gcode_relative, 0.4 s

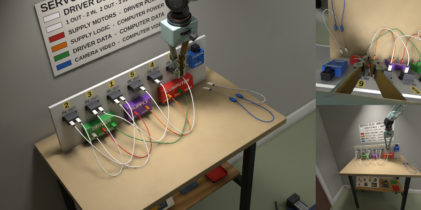R 455 -688 180, 0 -7 -100, 100 0 0, 12. Base. Camera 1314 474 1198, -41 -65 -64, -81 59 -8

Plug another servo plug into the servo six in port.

G91 G1 X-2.4 Y-10.1 Z-1.0 A0.0 B0.0 C0.0 S0.3
